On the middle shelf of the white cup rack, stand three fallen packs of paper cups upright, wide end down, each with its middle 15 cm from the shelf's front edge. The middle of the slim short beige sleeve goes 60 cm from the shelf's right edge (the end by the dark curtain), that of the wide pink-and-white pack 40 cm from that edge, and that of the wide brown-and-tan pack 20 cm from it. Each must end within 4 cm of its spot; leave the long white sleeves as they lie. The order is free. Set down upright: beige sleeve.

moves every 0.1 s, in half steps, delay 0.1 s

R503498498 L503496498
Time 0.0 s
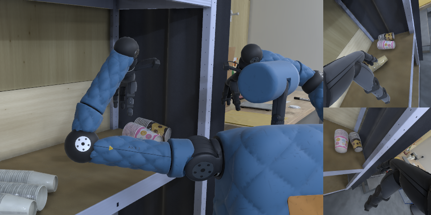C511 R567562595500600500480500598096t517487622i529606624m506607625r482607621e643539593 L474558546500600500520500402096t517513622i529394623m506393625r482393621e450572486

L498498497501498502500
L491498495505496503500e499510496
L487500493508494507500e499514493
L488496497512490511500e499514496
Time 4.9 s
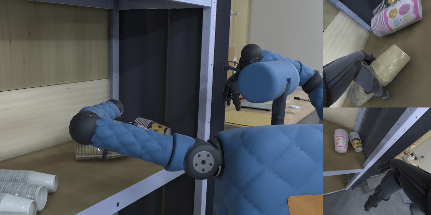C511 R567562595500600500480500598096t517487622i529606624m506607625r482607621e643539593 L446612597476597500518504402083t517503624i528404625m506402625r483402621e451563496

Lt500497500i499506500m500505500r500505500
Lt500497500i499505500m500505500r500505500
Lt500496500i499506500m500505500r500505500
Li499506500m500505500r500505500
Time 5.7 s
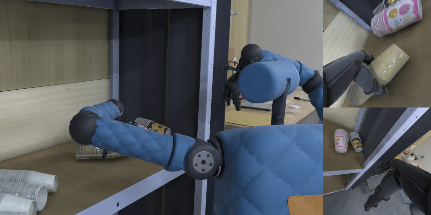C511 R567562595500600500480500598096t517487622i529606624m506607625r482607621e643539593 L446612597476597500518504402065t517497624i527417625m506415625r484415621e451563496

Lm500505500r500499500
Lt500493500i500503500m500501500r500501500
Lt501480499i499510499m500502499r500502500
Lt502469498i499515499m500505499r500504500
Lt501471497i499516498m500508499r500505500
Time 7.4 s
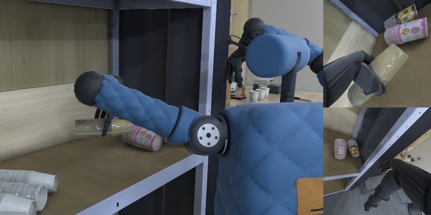C511 R567539593500600500480500598096t517487622i529606624m506607625r482607621e645516584 L446588597476597500518505402059t517493624i527419624m506417624r484415621e455531495

R504456499e503462488 L503456498e509446508
R504458499e501462489 L503456498e510446510
R503460500e500462487 L502458499e509448511
R503460500e500462487 L502458499e509452511
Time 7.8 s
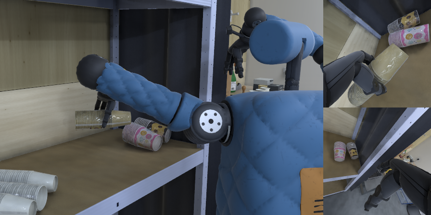C511 R567530594500600500480500598096t517487622i529606623m506607625r482607621e646507581 L446579597476597500518505402059t517493624i527419624m506417624r484415621e457520495

R503462500e500466490 L503460500e507456509
R503466500e499468493 L503464500e507458512
R501476502500500500500e501470494 L502474499498500501500e506460513
R501488502 Le504476512
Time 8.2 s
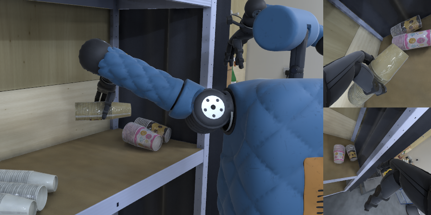C511 R567522594500600500480500598096t517487622i529606623m506607625r482607621e647499579 L446572597476597500518505402059t517493624i527419624m506417624r484415621e459510496

L502496499
L502498499
hold
hold
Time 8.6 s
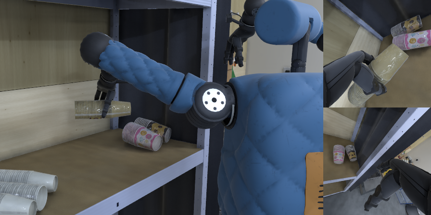C511 R567522595500600500480500598096t517487622i529606623m506607625r482607621e647499579 L446572598476597499518504402059t517493624i527419624m506417624r484415621e459509497

L498494494505498493500
L493496491510496487500
L489496486515494480500
L489496483519494475500
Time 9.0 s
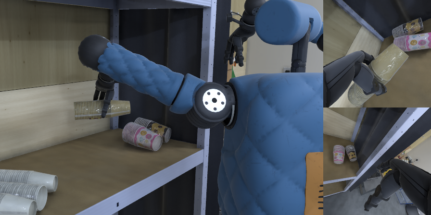C511 R567522595500600500480500598096t517487622i529606623m506607625r482607621e647499579 L445572597483598504521508402059t517493624i527419624m506417624r484415621e456514492

L490498477522494473500
L492498473523492471500
L495498471522492470500
L495500468520494471500
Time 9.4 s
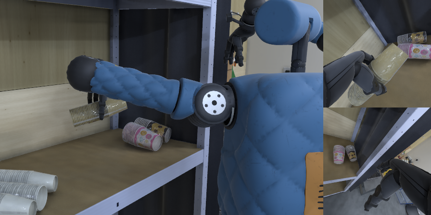C511 R567522595500600500480500598096t517487622i529606623m506607625r482607621e647499579 L443572592504598520529518406059t517493624i527419624m506417624r484415621e452532480

L497502467519494469500
L498502466521492468500t503471497i499517498m500509499e513638474
L499504460519492469500
L498506456519492469500
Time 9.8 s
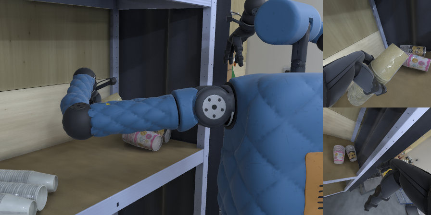C511 R567522595500600500480500598096t517487622i529606623m506607625r482607621e647499579 L442573586525590536539525412059t517493624i527419624m506417624r484416621e454563473

L498506453518492468500
R503498498 L496508450516492469500
L495508445516490469500
L497510441515490468500
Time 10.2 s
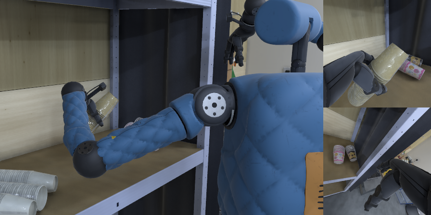C511 R567522595500600500480500598096t517487622i529606623m506607625r482607621e647499579 L442575576542576550551526418059t518493624i527419625m506417625r484416621e463582467

L497512438515490468500
L497514436515490468500
L496516431514488466500
L497516428514486466500
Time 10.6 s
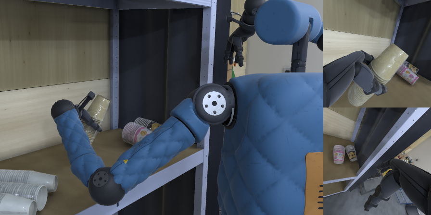C511 R567522595500600500480500598096t517487622i529606623m506607625r482607621e647499579 L441578563554557563564521426059t518493624i527419625m506417625r484416621e475595460

L499520424514486469500
L500524426512486470500
L501526433510486471500e558528470
L502528442510486474500e553524473
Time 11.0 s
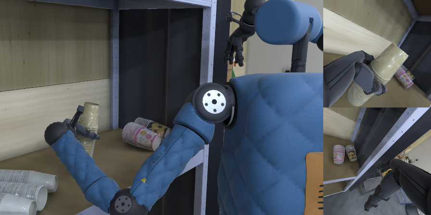C511 R567522595500600500480500598096t517487622i529606623m506607625r482607621e647499579 L440583547557536574576511436059t518493624i527419625m506417625r484416621e489603453

L504526456508490481500t501470496r500505499
L504524473507494487500
L503524488
L503522495500500497500
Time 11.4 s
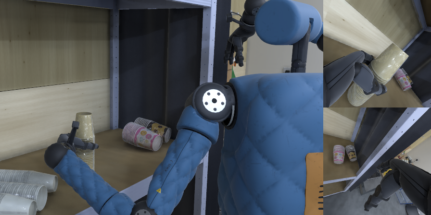C511 R567522595500600500480500598096t517487622i529606623m506607625r482607621e647499579 L440589539556524580581504442059t517493624i527420625m506417625r484416621e497607451

L502518499
L502514499
L502508499
hold
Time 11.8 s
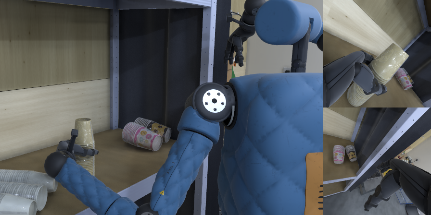C511 R567522595500600500480500598096t517487622i529606623m506607625r482607621e647499579 L440592539556523580581503442059t518493624i527419625m506417625r484416621e497608452

hold
Lt500478498i499513498m500507499r500504500
Lt500493500i500505500m500502500r500501500
L503504498t500501500i500499500m500499500r500499500
Li500499500m500499500r500498500
Lt499501500i500498500m500498500r500498500
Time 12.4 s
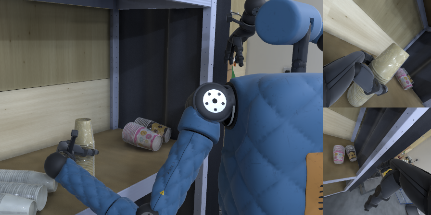C511 R567522595500600500480500598096t517487622i529606623m506607625r482607621e646499579 L440593539556524579581503442062t520495624i527418625m506416625r484415621e497608452

Lt499501500i500498500m500498500r500498500
Lt499505500i501493500m500493500r500495500
Lt498511500i501487500m500489500r499490500
Lt498514499i501485500m500485500r499489500
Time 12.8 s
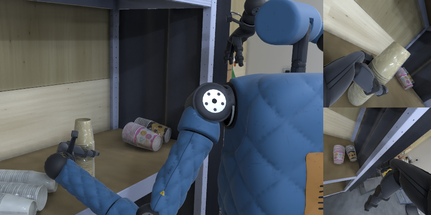C511 R567522595500600500480500598096t517487622i529606623m506607625r482607621e647499579 L440593539556524579581503442071t519499624i527412625m506411625r484411621e498608452

Lt499512498i501487500m500485500r499485500
hold
Li501495499r499493500
hold
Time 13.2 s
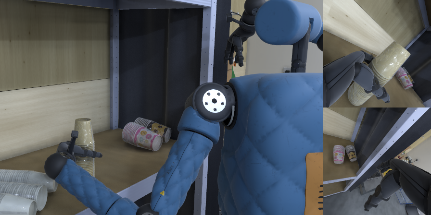C511 R567522595500600500480500598096t517487622i529606623m506607625r482607621e647499579 L440593539556524579581503442096t517513622i529397624m506394625r482394621e498608452

hold
Lm500499500
L502494499
hold
L502492499
L503490498
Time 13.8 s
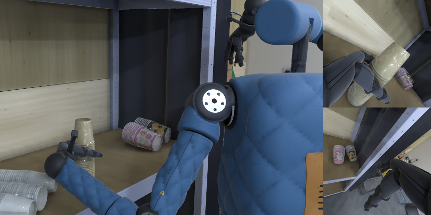C511 R567522595500600500480500598096t517487622i529606623m506607625r482607621e647499579 L440593539556524579581503442096t517513622i529394623m506393625r482393621e497608452

L501482494502500503500
L498470491504500505500
L492452486503502508500
L489438480504502512500
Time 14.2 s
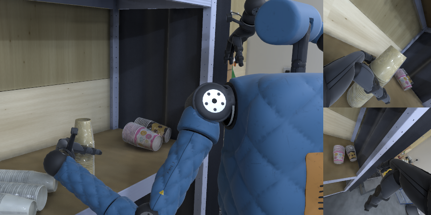C511 R567522595500600500480500598096t517487622i529606623m506607625r482607621e647499579 L439588538556524580581506442096t517513622i529394624m506393625r482393621e495607451

L490422477508504519500
L494414479510508525500
L502416483511508530500
L510426487512506531500
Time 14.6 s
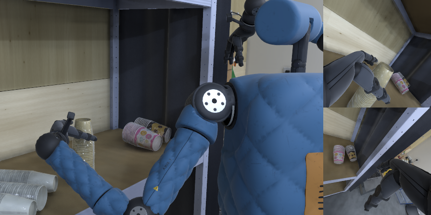C511 R567522595500600500480500598096t517487622i529606623m506607625r482607621e647499579 L437572534555528579576522439096t517513622i529394624m506393625r482393621e489603452

L519438495512506534500
L525452503512508534500
L529464510512506534500
L531474514510504535500
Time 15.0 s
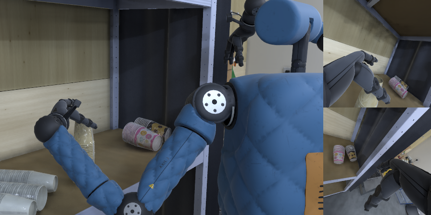C511 R567522595500600500480500598096t517487622i529606623m506607625r482607621e647499579 L441560534550535579564546439096t517513622i529394624m506393625r482393621e486603455

L535480518509504537500
L537486524507506535500
L538492529507504535500
L539498533507502535500
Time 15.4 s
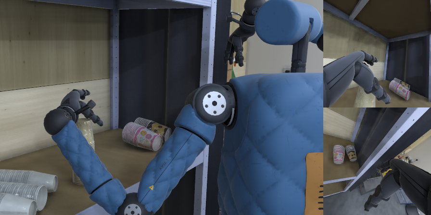C511 R567522595500600500480500598096t517487622i529606623m506607625r482607621e647499579 L448557539542543580547565440096t517513622i529394624m506393625r482393621e487606460

L543500538505502535500
L545504544503502536500
L546508548501502537500
L547512552500502536500
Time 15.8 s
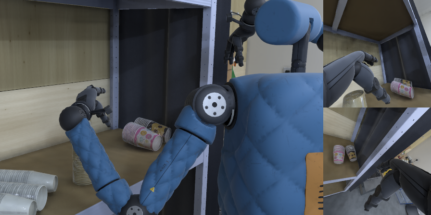C511 R567522595500600500480500598096t517487622i529606623m506607625r482607621e647499579 L456559548530550581526577442096t517513622i529394624m506393625r482393621e489609464

L547516559499502537500
L545520564496502537500
L546522571493502536500
L545524576492502535500
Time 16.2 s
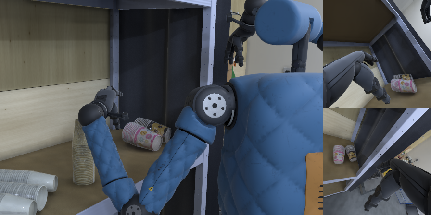C511 R567522595500600500480500598096t517487622i529606623m506607625r482607621e647499579 L466564562516559579503580440096t517513622i529394624m506393625r482393621e488609468

L545526582489502534500
L543528586486504534500
L540530589485504532500
L537530591484504531500
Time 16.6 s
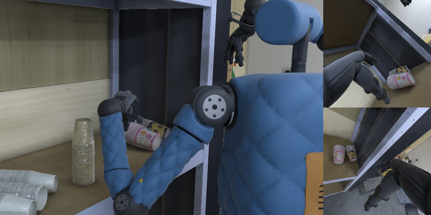C511 R567522595500600500480500598096t517487622i529606623m506607625r482607621e647499579 L474571581502569573481572433096t517513622i529394624m506393625r482393621e480605477

L536530594481506528500e457468578
L532530595478508527500e465466591
L529528597477510526500
L526526597477510526500
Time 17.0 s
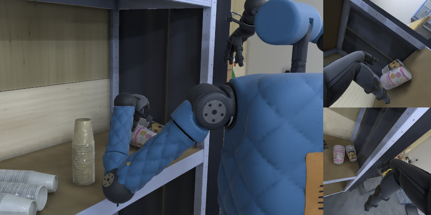C511 R567522595500600500480500598096t517487622i529606623m506607625r482607621e647499579 L481579602489578562463555425096t517513622i529394624m506393625r482393621e472597496

L520528596476512524500
L513526594476512521500
L508520581479512519500
L506514562480514516500
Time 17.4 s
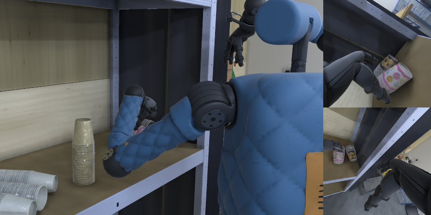C511 R567522595500600500480500598096t517487622i529606623m506607625r482607621e647499579 L485586623479585548448532421096t517513622i529394624m506393625r482393621e472588518

L501508540484510512500
L498502520491506507500
L499500506
hold
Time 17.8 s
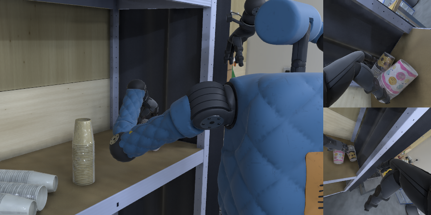C511 R567522595500600500480500598096t517487622i529606623m506607625r482607621e647498579 L484588630475588541440520422096t517513622i529394624m506393625r482393621e474584526

hold
hold
L501522502
L501550504
